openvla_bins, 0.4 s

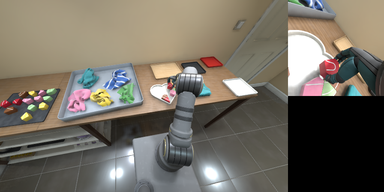R 233 -99 840, -3 63 78, -39 -73 57, 47, tips 12 9 104, 18 69 106, 3 68 106. Base. Head -10 52. Camera 677, 0 -62 -79

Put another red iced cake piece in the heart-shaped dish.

128 128 128 128 128 128 102 128 128 128 128 128 128 128 128 128 128 128 128 128 128
